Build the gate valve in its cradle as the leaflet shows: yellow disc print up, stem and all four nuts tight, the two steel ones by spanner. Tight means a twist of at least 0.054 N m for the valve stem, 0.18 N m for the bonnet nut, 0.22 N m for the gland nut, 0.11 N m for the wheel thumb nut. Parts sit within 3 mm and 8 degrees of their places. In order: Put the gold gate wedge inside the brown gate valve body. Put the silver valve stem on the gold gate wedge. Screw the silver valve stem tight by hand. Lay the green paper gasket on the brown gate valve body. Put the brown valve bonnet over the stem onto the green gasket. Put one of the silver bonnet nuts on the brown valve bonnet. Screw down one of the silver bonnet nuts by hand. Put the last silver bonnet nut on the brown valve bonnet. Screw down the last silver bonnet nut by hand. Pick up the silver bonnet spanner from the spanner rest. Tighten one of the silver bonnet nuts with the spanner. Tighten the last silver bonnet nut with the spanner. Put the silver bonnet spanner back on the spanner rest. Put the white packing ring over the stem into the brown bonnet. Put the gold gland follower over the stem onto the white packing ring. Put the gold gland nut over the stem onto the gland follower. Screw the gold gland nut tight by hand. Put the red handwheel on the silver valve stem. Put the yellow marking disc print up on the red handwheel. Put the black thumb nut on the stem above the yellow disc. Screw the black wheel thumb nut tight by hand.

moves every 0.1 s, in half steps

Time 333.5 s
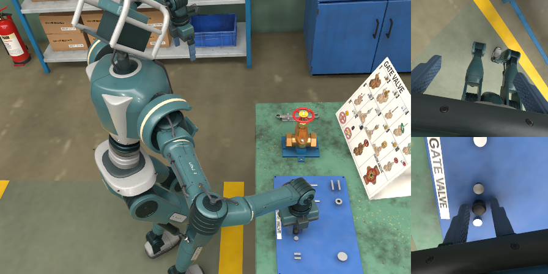C547 R548798423500600500598500518030e485718392 L461730582500600500554500416110e411694635

R500500500500500500500
hold
hold
hold
R500498500
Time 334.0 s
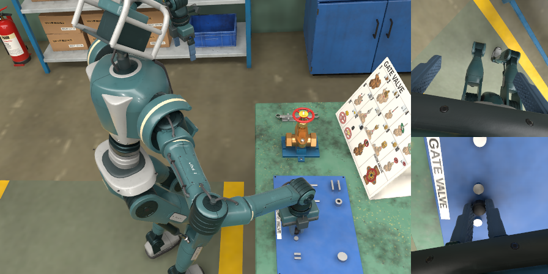C547 R548798423500600500598500518019e485718392 L461730582500600500554500416110e411694635

R500486500
R500474502e488508496
R498470502
R498474500
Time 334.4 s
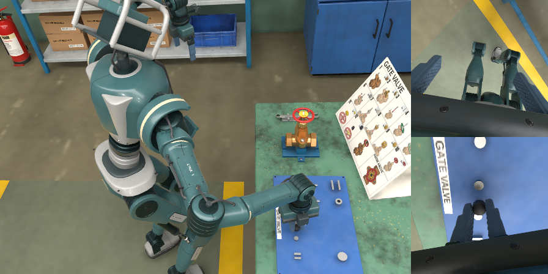C547 R548793423500600500598500518019e483719391 L461730582500600500554500416110e411694635

R498486500
R500496500
hold
hold
R502482506500494500500
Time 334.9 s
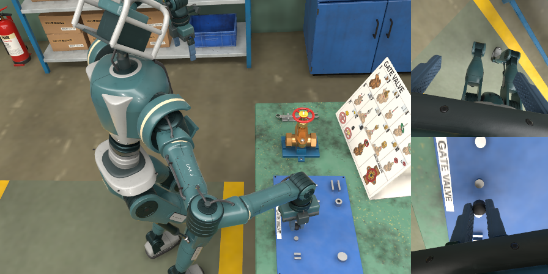C547 R548792423500600500598500518019e483719391 L461730582500600500554500416110e411694635

R505466518500488500500
R508460546500476500500
R511460572500468500500
R515460586500464500500
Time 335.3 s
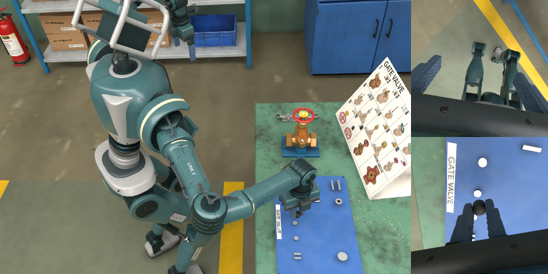C547 R549784432500600500594500534019e487718392 L461730582500600500554500416110e411694635

R517462589500462500500
R519460589500462500500
R521460587500462500500
R521458587500462500500
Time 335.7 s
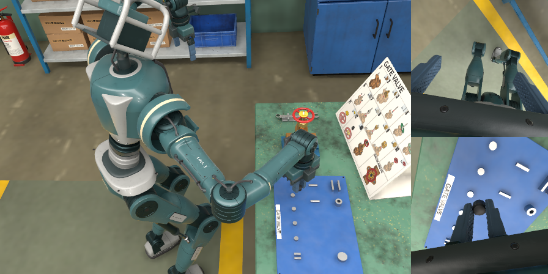C547 R553775452500600499581500559019e500715399 L461730582500600500554500416110e411694635

R519458587500462500500
R519458589502462500500
R519460589502462500500
R519460587500464500500e554472556
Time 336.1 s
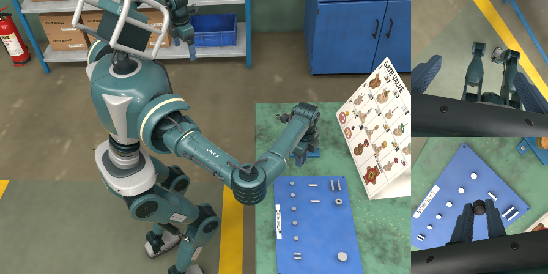C547 R557766471500600500560500580019e513711410 L461730582500600500554500416110e411694635

R517458585500464500500
R517458583500462500500
R517460585500462500500
R517462585500462500500
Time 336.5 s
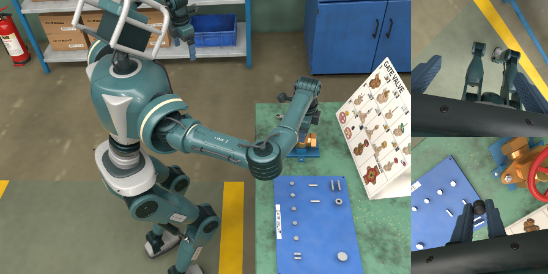C547 R561757489500600500536500593019e524705424 L461730582500600500554500416110e411694635

R519462587500462500500
R517462587500462500500
R517464581502464500500
R514482566502472500500
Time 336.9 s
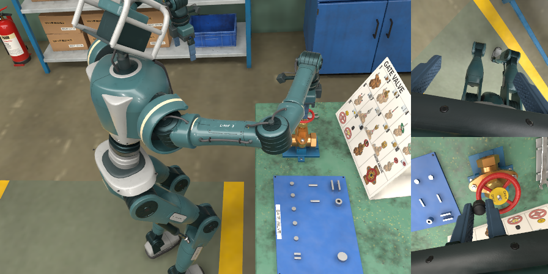C547 R564749508500600500508500600019e531701441 L461730582500600500554500416110e411694635

R510502546500480498500
R505514522500490498500
R502518506
R500514500
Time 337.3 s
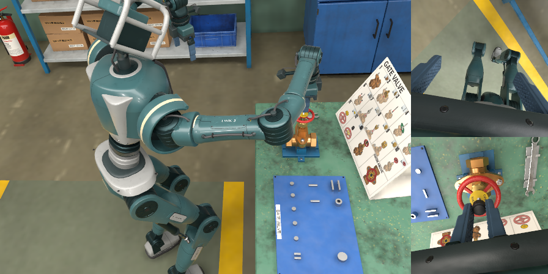C547 R565751514500600500499500600019e533701447 L461730582500600500554500416110e411694635

hold
hold
hold
R500502500
R500504500
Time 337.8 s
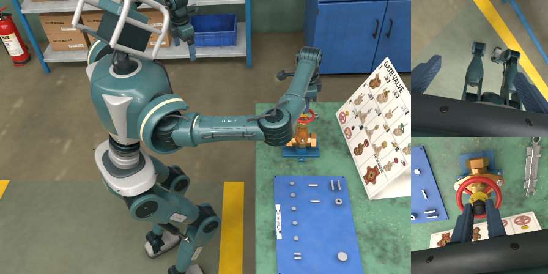C547 R565752514500600500499500600019e533702447 L461730582500600500554500416110e411694635

R500506500
R498506500
R498504500
R500504500
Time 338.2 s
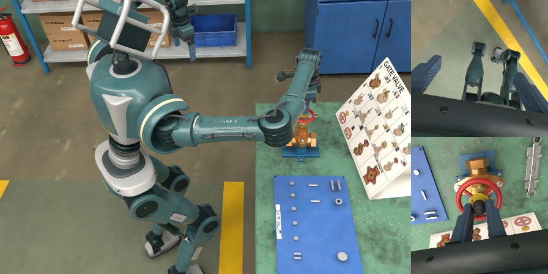C547 R565753514500600500499500600019e533702447 L461730582500600500554500416110e411694635

hold
hold
hold
R498502500
R498504500
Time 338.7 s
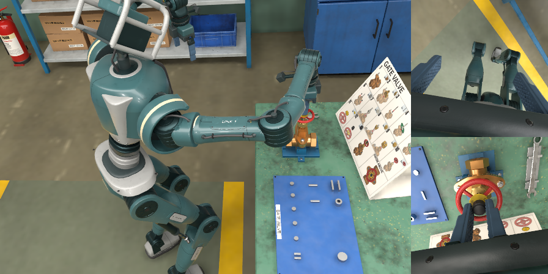C547 R565754514500600500499500600019e533702447 L461730582500600500554500416110e411694635

R500506500
R500506500500508500500
R500504500500544500500e498492498
R500500500500584500500
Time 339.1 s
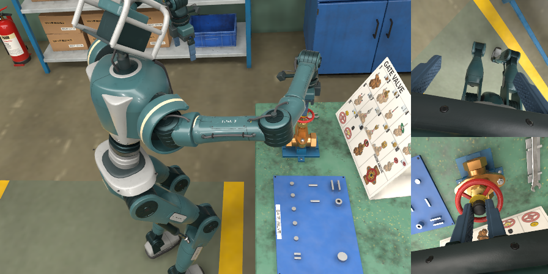C547 R565755514500600500521500598019e533702447 L461730582500600500554500416110e411694635

R498500500500602500500
R498500500500606500500
R498500500500606500500
R498500500500608500500e498490500
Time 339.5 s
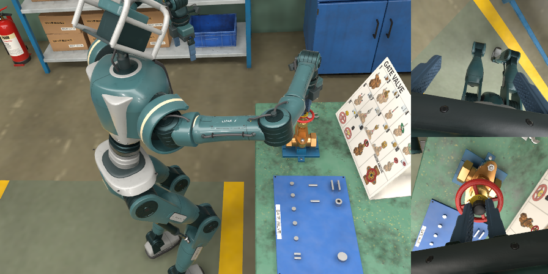C547 R565755514500600500584500554019e532701446 L461730582500600500554500416110e411694635

R498500502500608500500
R500500502500606500500
R500500502500606500500
R500500502500608500500
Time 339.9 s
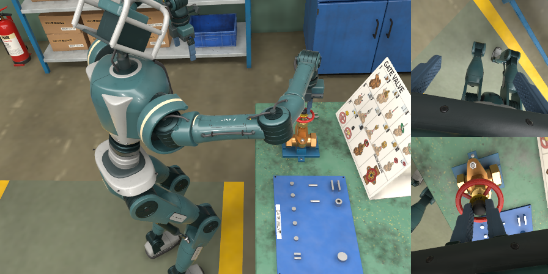C547 R565755514500600499597500477019e532700447 L461730582500600500554500416110e411694635

R498500502502608500500e498492498
R498500502502606500500
R500500502500606500500
R500500502500606500500
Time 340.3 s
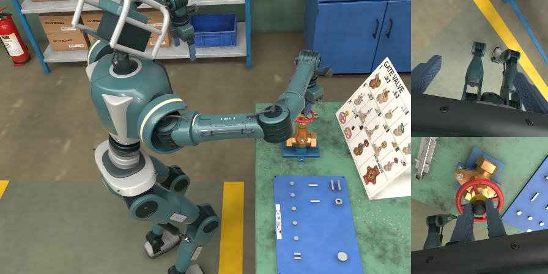C547 R565755514500600499551499414019e532699447 L461730582500600500554500416110e411694635

R500500502502608500500e498492500
R500500502502608500500
R500500502500606500500
R500500500500606500500
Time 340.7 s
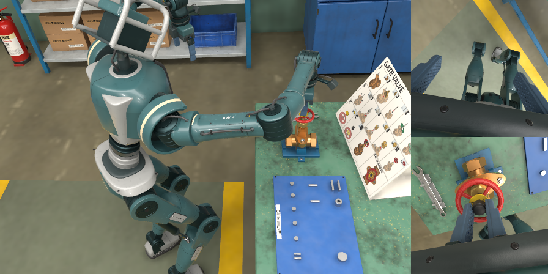C547 R565755514500600500484500401019e532697447 L461730582500600500554500416110e411694635

R500500500502608500500e498490500
R500500500502608500500
R500500502500606500500
R500500502500606500500
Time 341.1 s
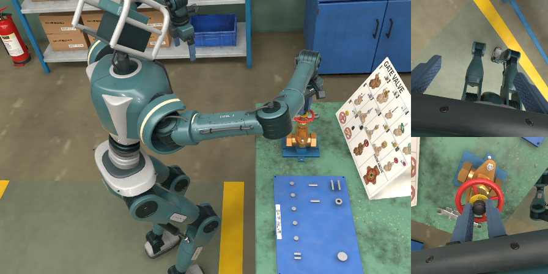C547 R565755514500600500413500451019e531696447 L461730582500600500554500416110e411694635

R500500500502608500500
R500500500502600500500
R502500500500562500500e498490502
R502500500500522500500
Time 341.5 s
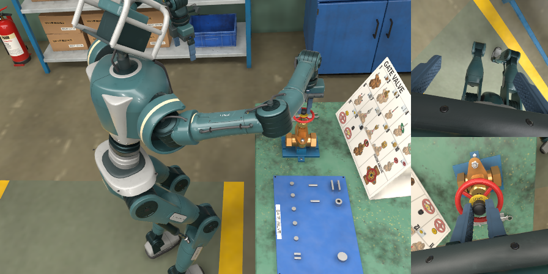C547 R565755514500600500400500507019e531694448 L461730582500600500554500416110e411694635

R500500500
hold
R500500500500500500514
R500500500500500500509
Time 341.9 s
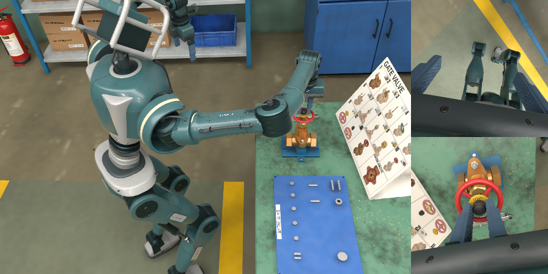C547 R565755514500600500400500507025e531694448 L461730582500600500554500416110e411694635

hold
hold
R500500500500494500500
R500500500500456500500
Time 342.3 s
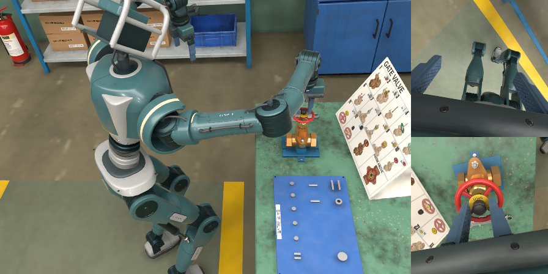C547 R565755514500600500400500502028e531694448 L461730582500600500554500416110e411694635

R502502500500416500500
R502502500500396500500
R500500500500392500500
R498500500500392500500
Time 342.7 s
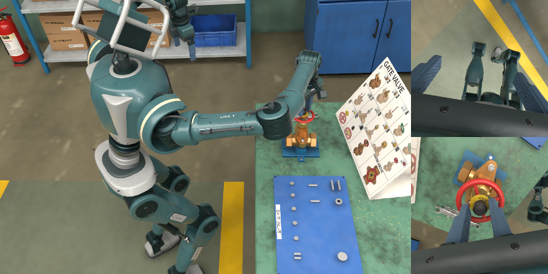C547 R566755514500600500427500432028e532696447 L461730582500600500554500416110e411694635

R498500500500392500500e500502498
R500500500500392500500
R500500500500392500500
R502502500500394500500
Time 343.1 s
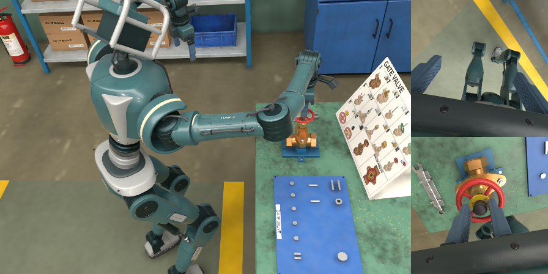C547 R565755514500600500499500400028e532697447 L461730582500600500554500416110e411694635

R502500498500392500500
R500498498500392500500e500502498
R500500500500392500500
R500500502502392500500
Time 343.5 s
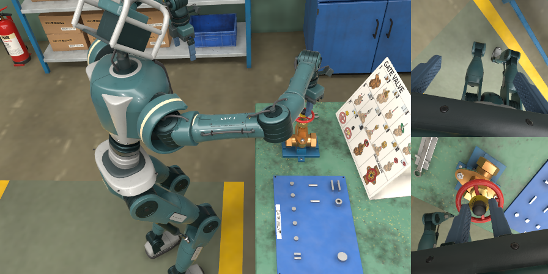C547 R565755515500600500571500430028e532699447 L461730582500600500554500416110e411694635

R500500500500394500500
R500500500500394500500
R498500500500392500500e500500500
R500500500500392500500
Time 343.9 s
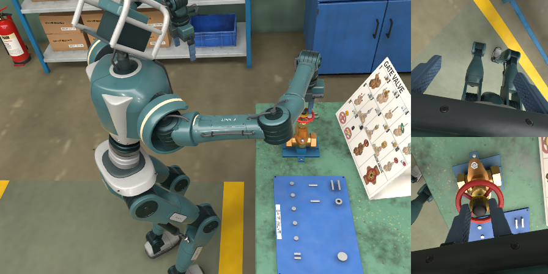C547 R565755514500600500600500492028e532700447 L461730582500600500554500416110e411694635

R500500500500392500500
R500500500500392500500
R500500500500392500500
R500500500500392500500e500500500
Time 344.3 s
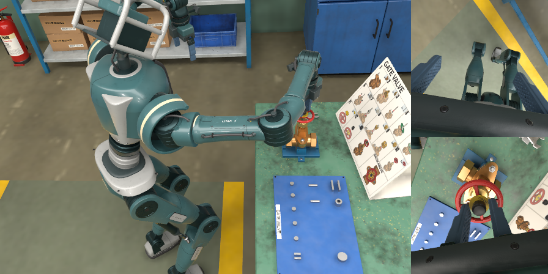C547 R565755514500600500567500574028e532702447 L461730582500600500554500416110e411694635

R500500500500392500500
R500498502500392500500
R500500500500394500500
R502500500500394500500
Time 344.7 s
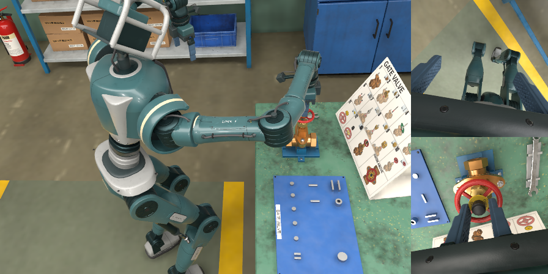C547 R565755514500600500494500600028e533702447 L461730582500600500554500416110e411694635

R500502500500400500500
R500502500500436500500
hold
hold
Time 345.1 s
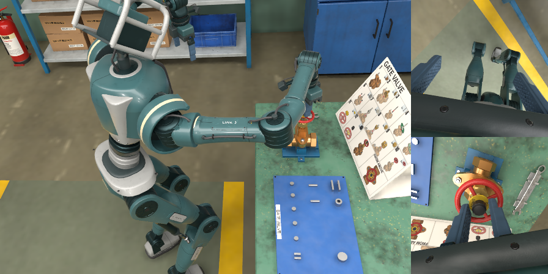C547 R565755514500600500457500590028e533703446 L461730582500600500554500416110e411694635

R500500500500500500484
hold
hold
hold
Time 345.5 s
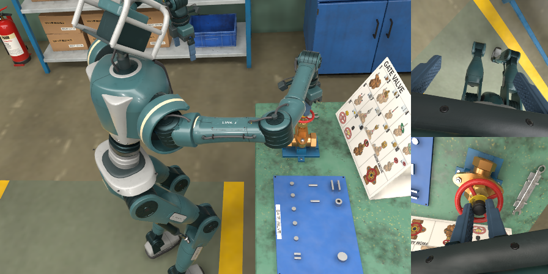C547 R565755514500600500457500590019e533703446 L461730582500600500554500416110e411694635

R500500500500508500500e500494502
R500500500500544500500e500490504
R500500502500584500500
R500500502500604500500
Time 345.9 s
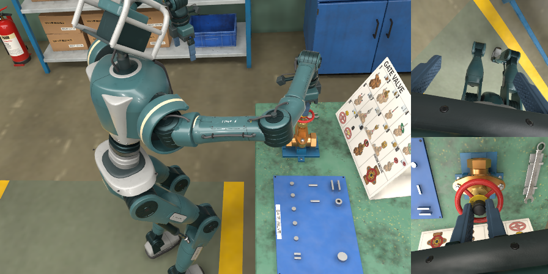C547 R565755514500600500497500600019e533702447 L461730582500600500554500416110e411694635

R500500502500608500500
R500500500500608500500
R500500500500608500500e498488500
R500500502500608500500
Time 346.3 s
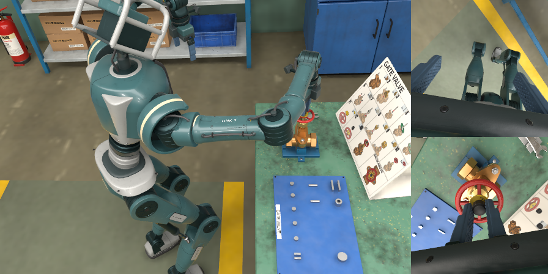C547 R565755514500600499570500571019e532701447 L461730582500600500554500416110e411694635

R500500502500608500500
R500500502502608500500
R500500502502606500500
R500500502500606500500
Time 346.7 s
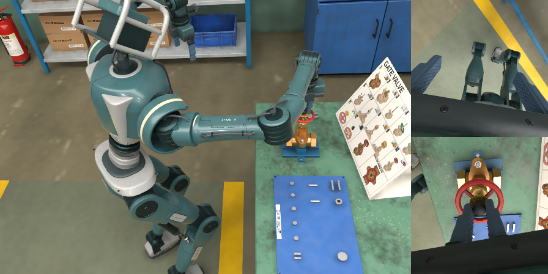C547 R565755514500600499600500499019e532700447 L461730582500600500554500416110e411694635

R500498502500608500500
R500498502502608500500e498488500
R500498502502608500500
R500498502500608500500
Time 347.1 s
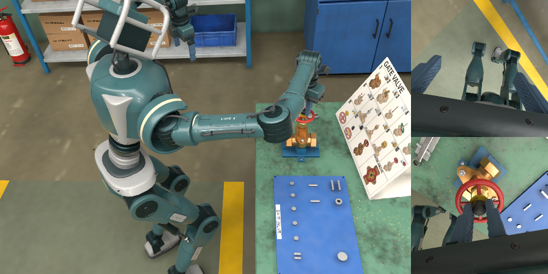C547 R565755514499600500568500427019e532699447 L461730582500600500554500416110e411694635

R502498502500608500500
R502498502502608498500
R502500502502608498500
R500500500500608500500e498488502
